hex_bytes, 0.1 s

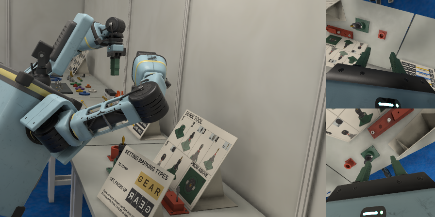R -48 352 1398, 0 100 0, 3 0 -100, 55. L -195 242 1716, 6 99 -15, -36 17 92, 55. Camera 634, 2 22 98, 100 -9 0

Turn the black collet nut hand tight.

done
